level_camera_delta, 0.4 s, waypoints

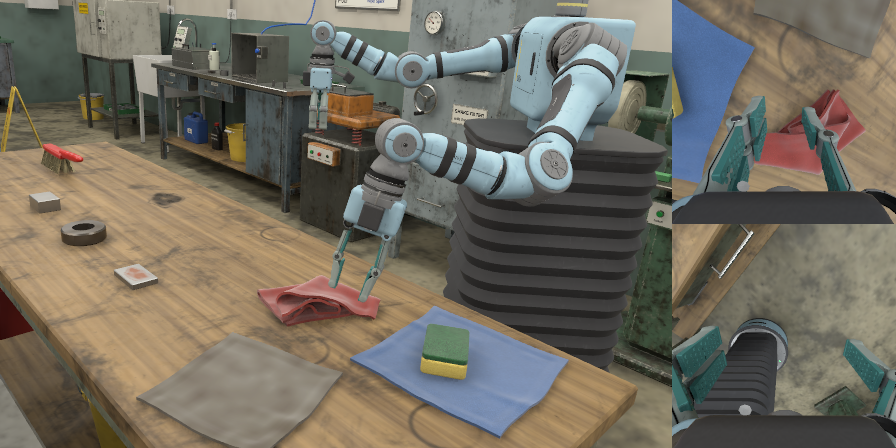R -29 277 1535, 0 100 0, 4 0 100, 120. L 46 394 828, -25 96 -9, -95 -22 24, 40. Camera 484, 2 34 94, 100 -5 0

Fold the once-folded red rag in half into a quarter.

R500500500 L518500521513440485500
